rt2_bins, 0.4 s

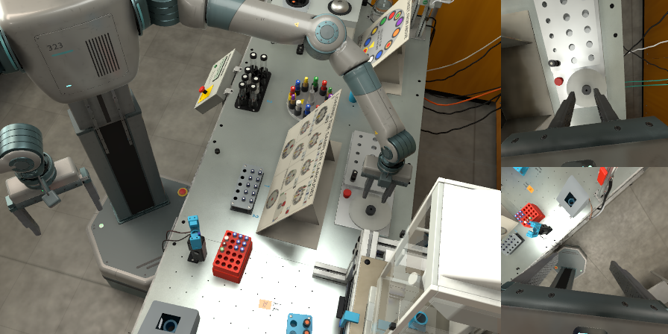R 494 -170 1304, 0 0 -100, 0 -100 0, 128. L 634 634 995, -2 -1 -100, 67 74 -2, 46. Base. Camera 1128 -26 2254, -50 24 -83, 44 90 0

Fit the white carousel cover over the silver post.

0 128 128 128 128 128 128 0 129 127 111 128 128 128 164 128 128 128
